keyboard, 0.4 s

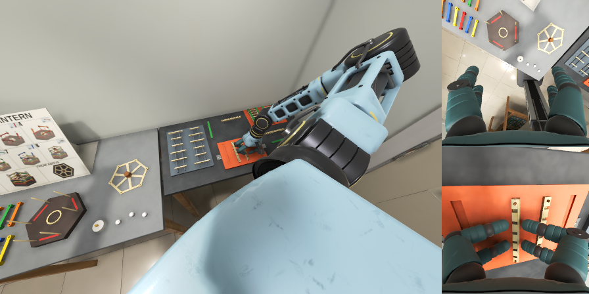R 119 621 380, -22 97 -7, -93 -23 -27, 16, tips 19 -16 109, 19 16 109, -19 16 109, -19 -16 109. L -520 250 77, 0 100 0, 69 0 73, 112, tips 19 66 131, 19 -66 131, -19 -66 131, -19 66 131. Base. Head -47 57. Camera 1430, 0 84 55, 100 0 0

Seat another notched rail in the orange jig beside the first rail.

R> x11 thumb 0 4 0 index 0 -5 0 middle 0 -5 0 ring 0 5 0
